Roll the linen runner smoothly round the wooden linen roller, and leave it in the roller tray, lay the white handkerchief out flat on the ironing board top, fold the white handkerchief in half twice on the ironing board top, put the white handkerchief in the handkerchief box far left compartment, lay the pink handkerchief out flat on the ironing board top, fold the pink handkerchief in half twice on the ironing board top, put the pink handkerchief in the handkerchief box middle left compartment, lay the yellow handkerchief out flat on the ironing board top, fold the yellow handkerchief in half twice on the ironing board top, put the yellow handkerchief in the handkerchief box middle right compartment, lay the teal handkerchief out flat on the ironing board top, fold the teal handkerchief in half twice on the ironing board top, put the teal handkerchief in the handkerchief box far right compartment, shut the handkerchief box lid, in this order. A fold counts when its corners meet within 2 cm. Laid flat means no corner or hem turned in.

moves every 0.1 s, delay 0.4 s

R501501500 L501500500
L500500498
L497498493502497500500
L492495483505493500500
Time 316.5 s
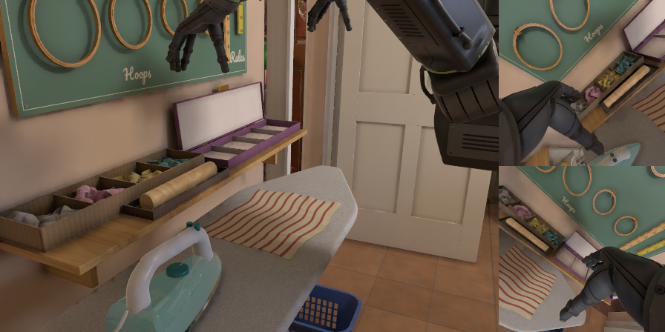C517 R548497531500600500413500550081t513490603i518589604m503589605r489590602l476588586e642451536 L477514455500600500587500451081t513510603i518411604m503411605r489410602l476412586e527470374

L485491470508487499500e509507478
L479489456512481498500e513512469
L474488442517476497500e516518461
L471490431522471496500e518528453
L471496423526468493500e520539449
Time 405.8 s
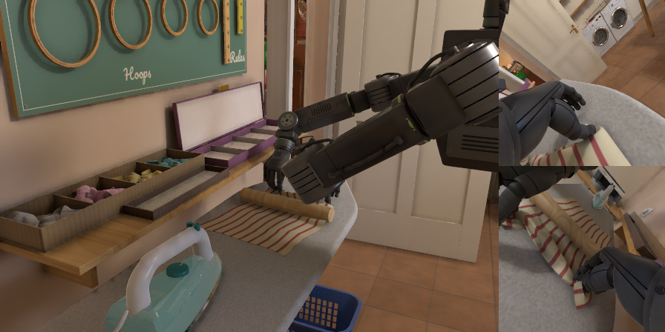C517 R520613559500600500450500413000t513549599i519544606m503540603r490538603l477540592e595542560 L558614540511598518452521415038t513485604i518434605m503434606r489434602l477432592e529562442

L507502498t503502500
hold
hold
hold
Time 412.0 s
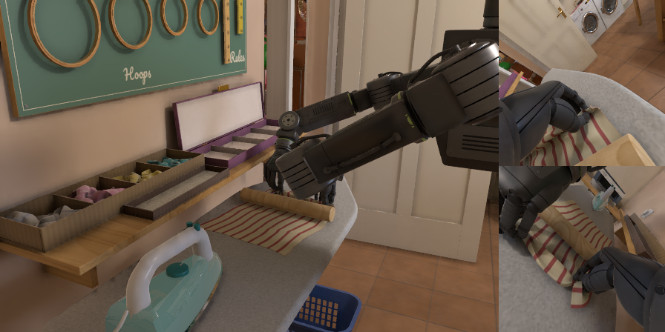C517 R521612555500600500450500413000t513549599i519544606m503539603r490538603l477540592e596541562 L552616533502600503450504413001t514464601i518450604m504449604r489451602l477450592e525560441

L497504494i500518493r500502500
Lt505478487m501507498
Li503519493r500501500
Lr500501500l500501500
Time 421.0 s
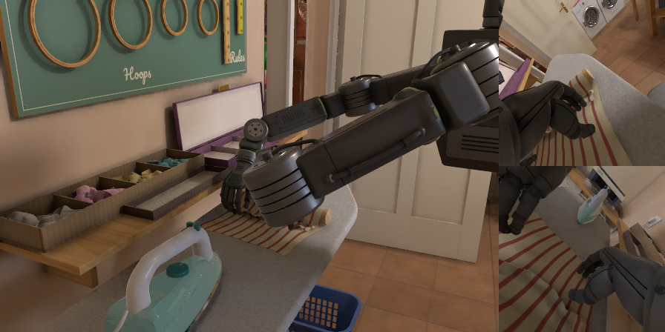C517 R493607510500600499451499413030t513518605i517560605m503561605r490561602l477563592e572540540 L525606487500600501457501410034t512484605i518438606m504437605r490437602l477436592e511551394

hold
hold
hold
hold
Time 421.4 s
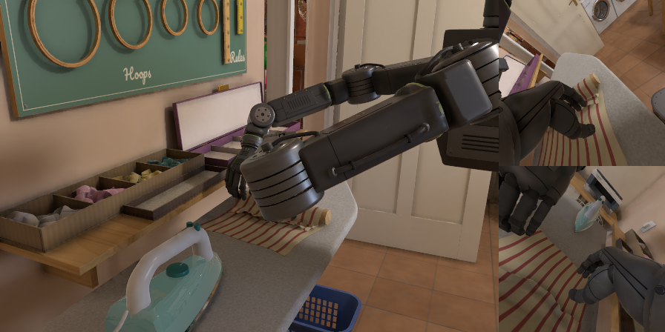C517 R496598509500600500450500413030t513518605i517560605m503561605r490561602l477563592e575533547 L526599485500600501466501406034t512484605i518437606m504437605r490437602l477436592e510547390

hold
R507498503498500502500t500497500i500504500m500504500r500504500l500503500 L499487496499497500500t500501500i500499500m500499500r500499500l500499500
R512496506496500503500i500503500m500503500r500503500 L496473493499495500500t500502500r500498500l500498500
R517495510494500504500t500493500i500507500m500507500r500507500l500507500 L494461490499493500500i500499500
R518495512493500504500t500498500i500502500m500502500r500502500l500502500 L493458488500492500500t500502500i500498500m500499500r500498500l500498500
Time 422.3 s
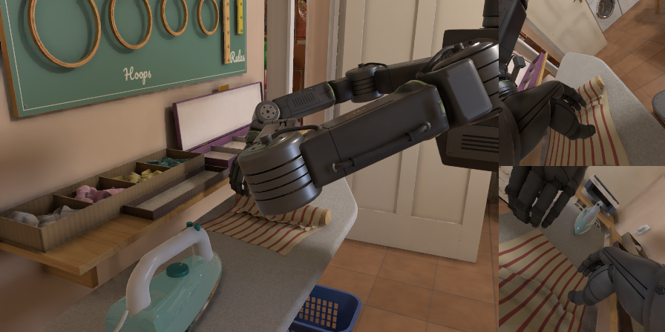C517 R499596510498600495451495413040t513513605i517565605m503566605r490566603l476568592e578534550 L525591483500600500471500404036t512485605i518437606m504436605r490435602l477434592e509544388

R519501514493500504500t500493500i500506500m500507500r500506500l501504500 L488462478499490500500m500498500r500498500
R519502514492500504500t500497500i500502500m500502500r500502500l500502500 L488463478500488500500t500502500i500498500m500498500r500498500l500498500
R519502515492500505500t500492500i500507500m500507500r500507500l500505499e524510512 L488463477500487500500t501503500i500498500m500498500r500497500l500498500
R519503515491500505500t500497500i500503500m500503500r500503500l500503499e525510511 L487462475500487500500i500498500m500498500r500498500
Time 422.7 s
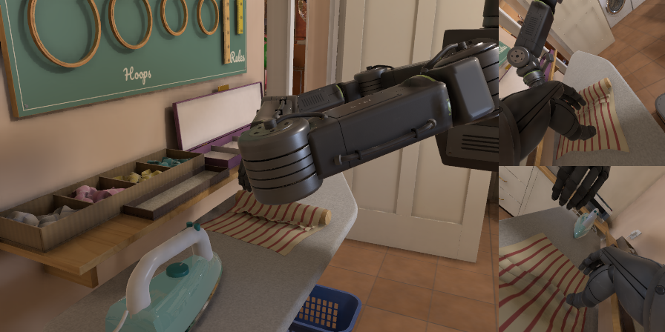C517 R504595514493599488451486414049t513509605i517571605m503570605r489571603l477573592e585536556 L521578477500600500479500402040t512487605i518434606m504434605r490434602l477432592e509538382

R519502516491500505500t500493500i500507500m500507500r500508499l500507497 L485461473500487500500t500503500i500497500m500497500r500497500l500497500
R519503516491500505500t500497500i500503500m500503500r500503499l500504498 L483460471500487500500t500502500l500498500
R518503517491500505500t500493500i500507500m500507500r500507500l499506497 L481462468500486500500t500503500i500497500m500497500r500497500l500497500
R518504517491500505500t500497500i500503500m500503500r500503500l500503499 L479463465499486500500
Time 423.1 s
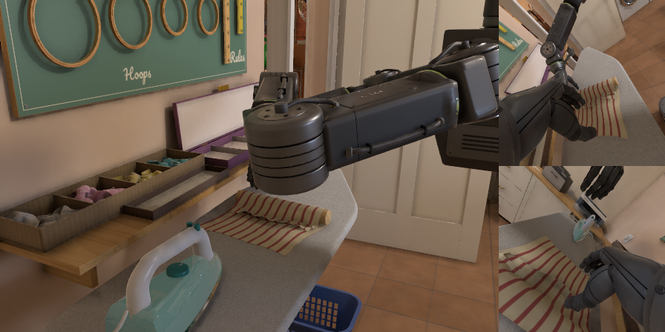C517 R510595518489597480452477415061t513503605i517576605m503576605r489576603l477577591e593539560 L517566471500600500491500400045t512489605i518432606m503432605r489431602l477429592e510531375

R517505517491500505500t500494499i500506500m500506500r500506500l500505498 L479464463499486500500t500504500i500497500m500497500r500497500l500497499
R517505517491500505500t500497499l500502499 L478464461499487500500i500497500m500497500r500497500
R517505517492500504500t500495499i500505499m500506500r500506500l500503498 L477463461500487500500t500504500i500496500m500496500r500496500l500497499
R516505516492500504500 L477464463500487500500
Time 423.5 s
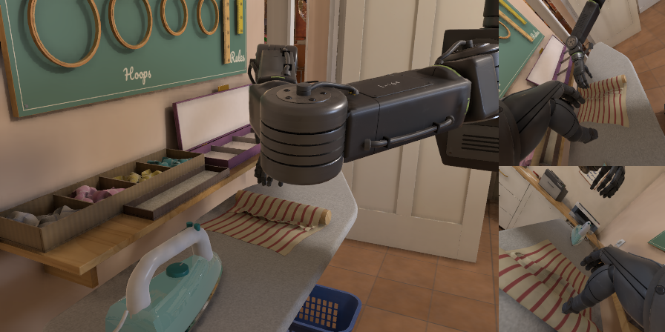C517 R515596523483594471453466418074t513496605i518583605m503582605r489583602l477583588e601542563 L511554462500600500506500400051t513492605i518429606m503429605r489428602l477426592e514525367

R512504512494500503500 L483473472
hold
Rt500499500 L496494493
hold
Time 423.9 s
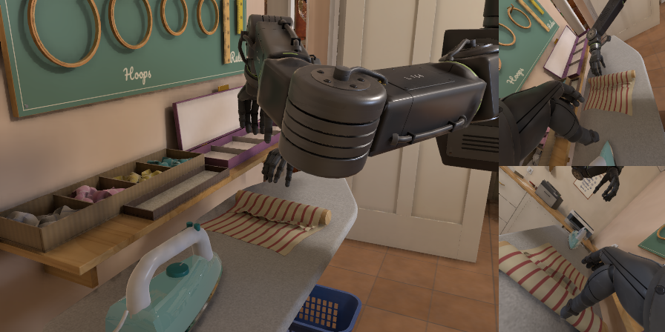C517 R520597528479590462455457422081t512491604i518588604m503588605r489589602l477585587e607546564 L504543450500600500520500402058t513496605i518425606m503425605r489425602l477425592e520520358

hold
hold
hold
hold
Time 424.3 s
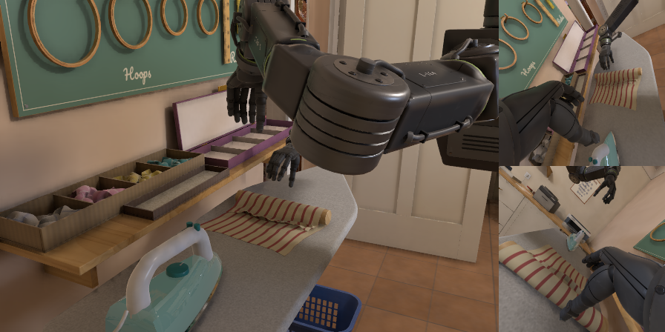C517 R522597530477588459456453424081t513489603i518589604m503590605r489590602l477585587e610549564 L501537445500600500526500403060t513497605i518424606m503424605r489424602l476422591e523517354

R501501500t504503501i500502499
Rt528520502i501508497m500507499r500502499l499503498
Rt548546491i503521488m500518496r499510496l498503499
Rt545567474i504529480m501532486r498520490l494510494
Rt515575461i504524481m501530483r497523486l491515488
Rt490557467m501516489l492514487
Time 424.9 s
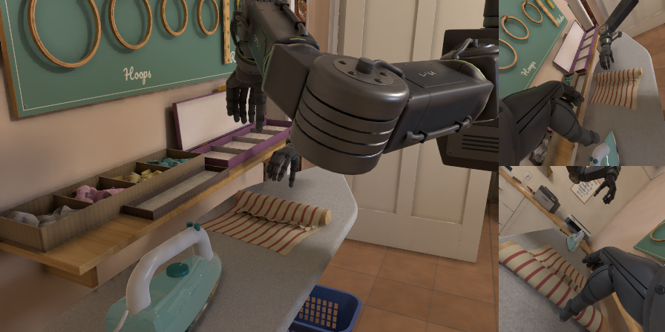C517 R522597530477588459456453424081t513490603i518589604m503590605r489590602l477585587e610549564 L500537445500600500526500403060t513497605i518424606m503424605r489424602l476422591e523517354

Rm500508492r498508493l495508492
Rt485513494m500504496r499507493
Rt492505498i500501499l499502497
R502506496499500501500i500501499l500501499
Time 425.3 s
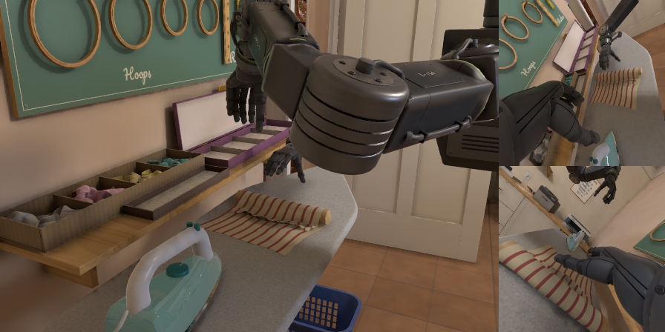C517 R522597530477588459456453424051t567554582i521616587m504620594r487609593l472594582e610549564 L500537445500600500526500403060t513497605i518424606m503424605r489424602l476422591e523517354

R504516489498501502500l500499500
R505526483496502503500t501500500e504516493
R506532481495503503500t501500500l499501498e505522490
R505532483495503503500e506526487
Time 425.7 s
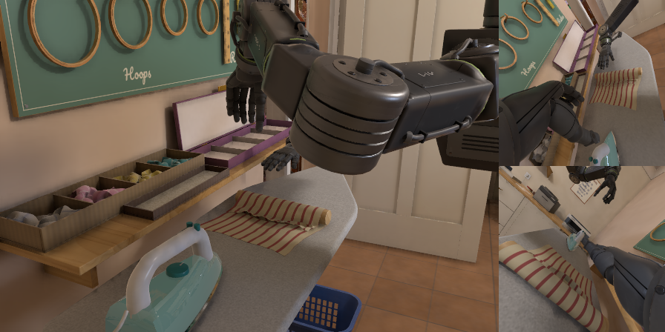C517 R522598530477588459456453424026t549586563i522620582m504629586r486620583l467602573e610549564 L500537445500600500526500403060t513497605i518424606m503424605r489424602l476422591e523517354

R505531487495504504500t499500500
R504528491495503503500
R503525495t499500500
R502522498
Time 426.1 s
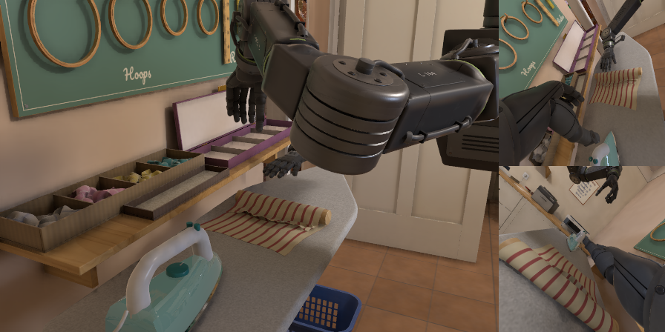C517 R523603526474586456456449426025t548587562i523621581m504629586r486621582l467602573e611553563 L500537445500600500526500403060t513497605i518424606m503424605r489424602l476422591e523517354

R501520499
R501517499
R501515499
R501512500
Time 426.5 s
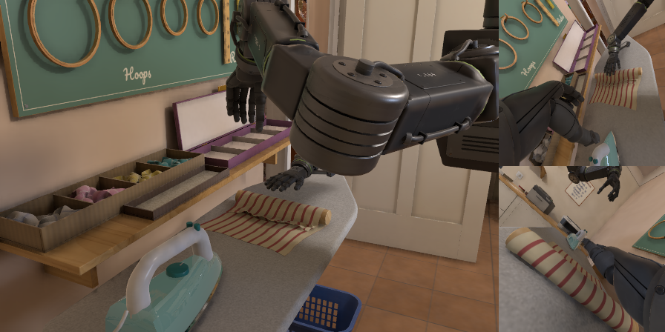C517 R524612523470583453456444430025t547587562i523621581m504629586r486621582l466603571e613560558 L500537445500600500526500403060t513497605i518424606m503424605r489424602l476422591e523518354

hold
hold
hold
hold
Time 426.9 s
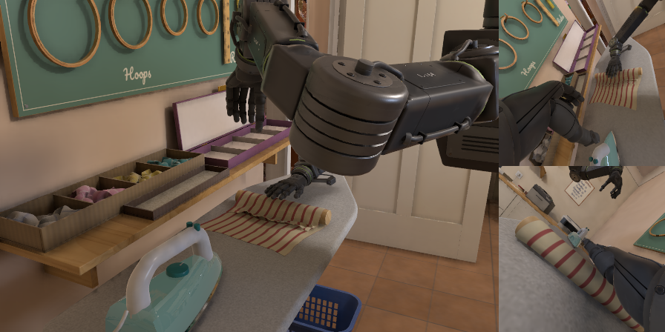C517 R524617523470582452456443431025t546587562i523621581m504629586r486621582l466603571e611563556 L500537445500600500526500403060t513497605i518424606m503424605r489424602l476422591e523518354

hold
R501501500
R500502500
R500503499
R501503499
R501503500
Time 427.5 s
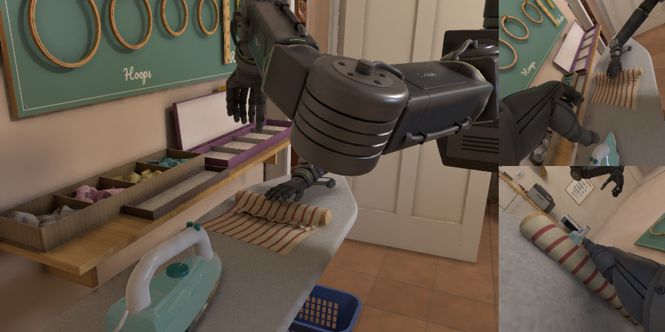C517 R524619523470583452456444430025t546587562i523621581m504629586r486621582l466603571e611564555 L500537445500600500526500403060t513497605i518424606m503424605r489424602l476422591e523518354

R501503500
R501503500
R501504500
hold
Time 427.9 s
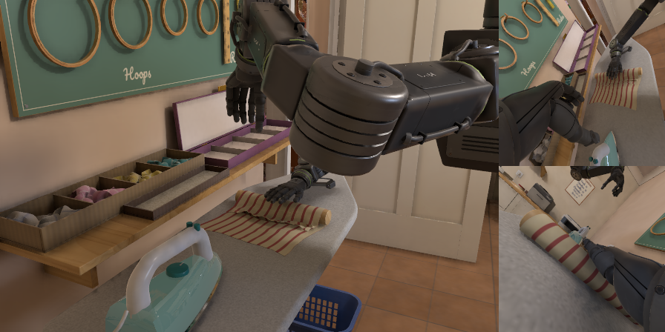C517 R523620523470583452456444430025t546587562i523621581m504629586r486621582l466603571e610564554 L500537445500600500526500403060t513497605i518424606m503424605r489424602l476422591e523518354

R501503499
hold
R501502499
hold
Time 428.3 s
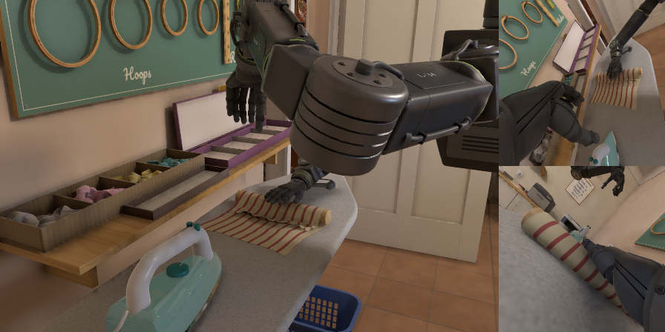C517 R523621523470583452456444430025t546587562i523621581m504629586r486621582l466603571e610565554 L500537445500600500526500403060t513497605i518424606m503424605r489424602l476422591e523518354

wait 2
R501501500
hold
R501502500t501500501
hold
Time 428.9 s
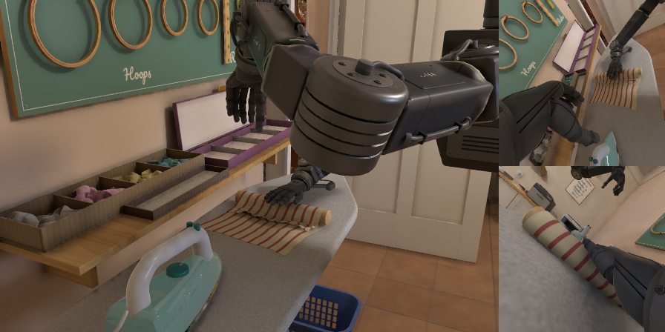C517 R523621523470583452455444431025t546587562i523621581m504629586r486621582l466603571e610565554 L500537445500600500526500403060t513497605i518424606m503424605r489424602l476422591e523518354

hold
hold
R502501501t497501501
R502502502t496501501
R504502504
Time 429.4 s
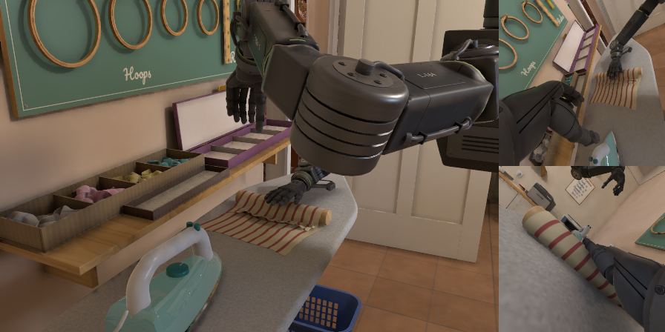C517 R524621523470583452456443430025t548587562i523621581m504629586r486621582l466603571e610565554 L500537445500600500526500403060t513497605i518424606m503424605r489424602l476422591e523518354

R505502506t499500501
R506502508t501499501
R507502511
R509501512t502499501
R510501514
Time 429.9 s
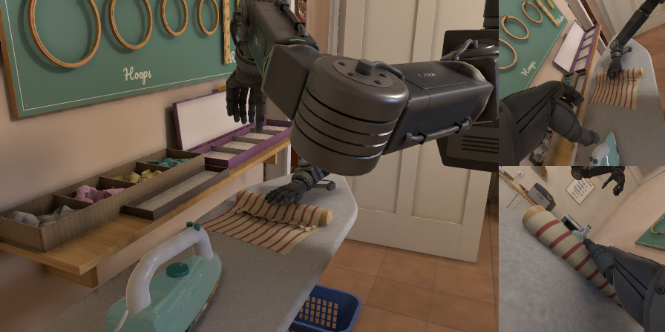C517 R524621523470582452456443430024t545588562i523621581m504629586r486621582l466603571e610565554 L500537445500600500526500403060t513497605i518424606m503424605r489424602l476422591e523518354

R511501515
R512502517
R513502519t502499501
R514501520
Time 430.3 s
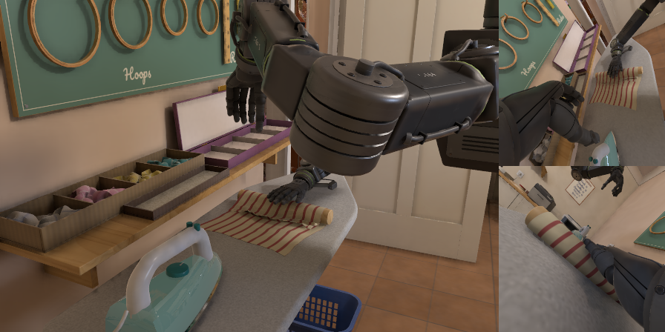C517 R526622526470583452456444430025t546588562i523621581m504629586r486621582l466603571e611565554 L500537445500600500526500403060t513497605i518424606m503424605r489424602l476422591e523518354

R515501521
R513501517t501500500
R509501512t499501500
Rt499501499
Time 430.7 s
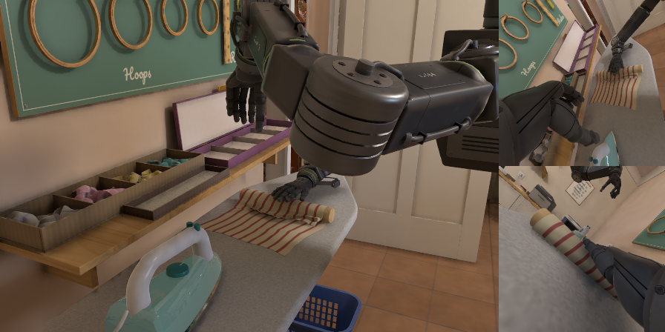C517 R529622531470583452455443431025t547587563i523621581m504629586r486621582l466603571e613564555 L500537445500600500526500403060t513497605i518424606m503424605r489424602l476422591e523518354

Rt498501500
hold
hold
R499496497
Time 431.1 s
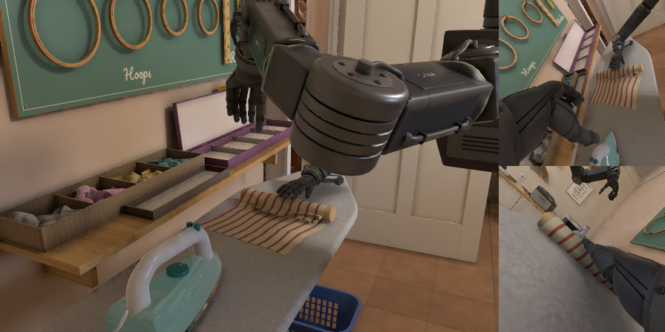C517 R533622537470582452456443431026t548586563i523621581m504629586r486621582l466603571e615564557 L500537445500600500526500403060t513497605i518424606m503424605r489424602l476422591e523518354

R497492493500501501500
R492491486t501500500
R489493479
R485496475
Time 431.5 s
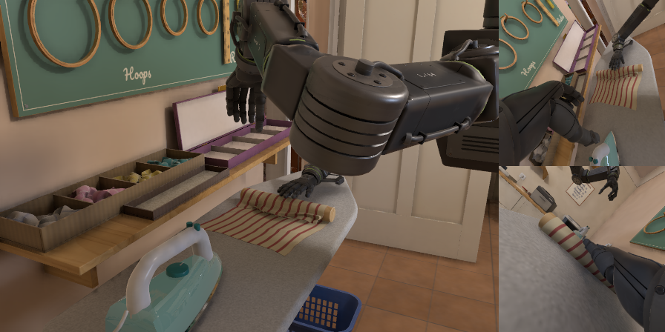C517 R533622538470583452456444430025t547587563i523621581m504629586r486621582l466603571e615564557 L500537445500600500526500403060t513497605i518424606m503424605r489424602l476422591e523518354

R484498474500500500500
R486501479t499501500
R490504484
R494507490
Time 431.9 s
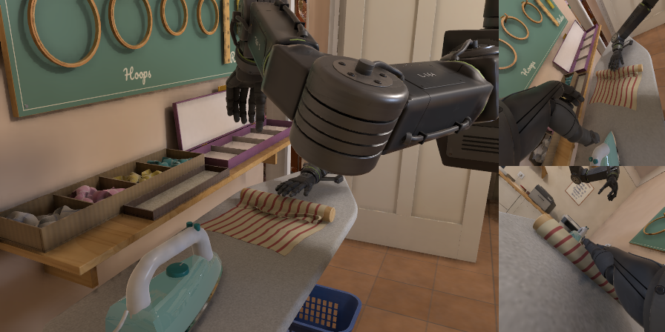C517 R531620535469582452455443431025t548587563i523621581m504629586r486621582l466603571e616564557 L500537445500600500526500403060t513497605i518424606m503424605r489424602l476422591e523518354

R496509493
R498508496
hold
hold
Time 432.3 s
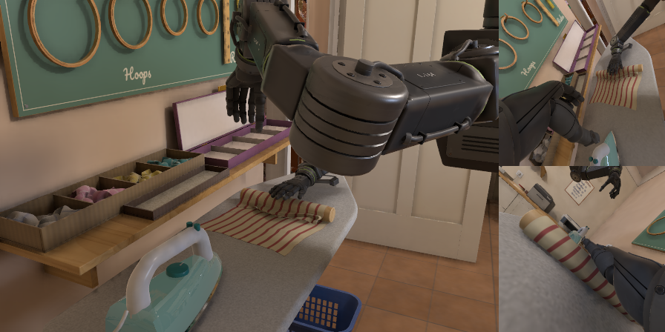C517 R526620528469582452455443431025t547587563i523621581m504629586r486621582l466603571e613565555 L500537445500600500526500403060t513497605i518424606m503424605r489424602l476422591e523518354

hold
Rt500499502 L501501500
hold
hold
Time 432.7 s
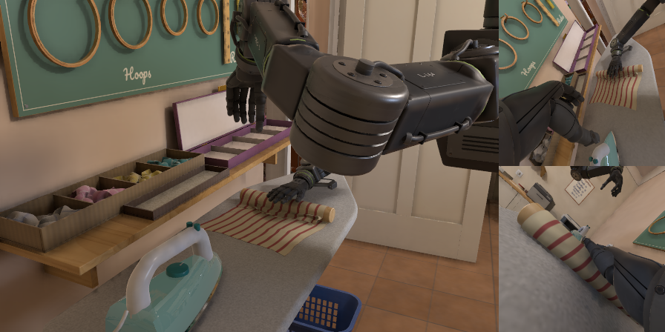C517 R525621526469582452455443431024t546588561i523621581m504629586r486621582l466603571e612566553 L500537445500600500526500403060t513497605i518424606m503424605r489424602l476422591e523518354

Rt500498503
hold
R500502500
hold
R501503500t501498503
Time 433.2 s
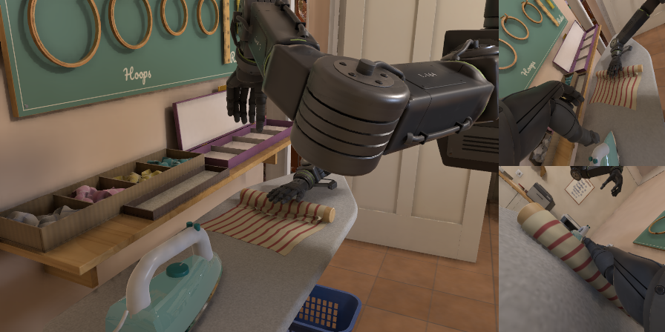C517 R525621526469582452455443431024t547588561i523621581m504629586r486621582l466603571e611566553 L501537445500600500526500403060t513497605i518424606m503424605r489424602l476422591e523518354

R501503500
hold
hold
hold
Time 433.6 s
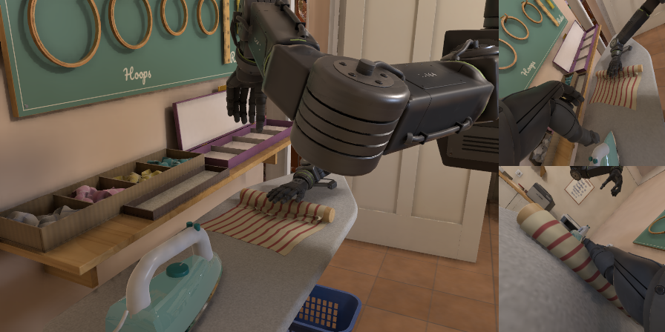C517 R525621526470582452455443431025t546587562i523621581m504629586r486621582l466603571e611566553 L501537445500600500526500403060t513497605i518424606m503424605r489424602l476422591e523518354

R502503502
R504503505t499499502
R506502508
R507502510
R508502511
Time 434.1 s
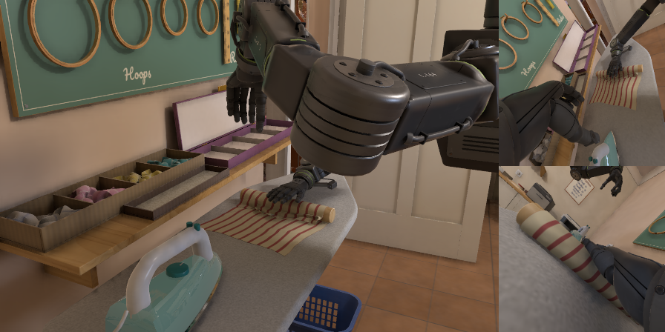C517 R525621526469582452455443431025t547587562i523621581m504629586r486621582l466603571e611566553 L501537445500600500526500403060t513497605i518424606m503424605r489424602l476422591e523518354

R508503511
R509502511
R509502511
R509502511
